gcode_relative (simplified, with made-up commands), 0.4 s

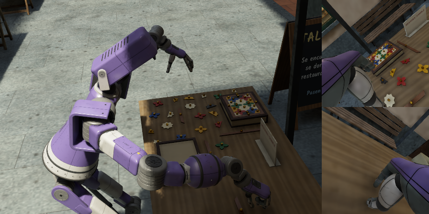R 666 -320 23, 0 0 -100, 99 -14 0, 17, tips 15 25 124, 15 69 125, 6 44 74, -10 40 66. L 382 400 260, 0 0 -100, -100 0 0, 96, tips 15 12 123, 21 -106 124, 4 -106 125, -13 -107 122. Base. Camera 438 -1413 1135, -8 85 -51, 100 4 -9

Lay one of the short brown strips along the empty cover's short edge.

T1 G91 G1 X-11.1 Y-2.2 Z10.6 A0.0 B0.0 C0.0 S16.6
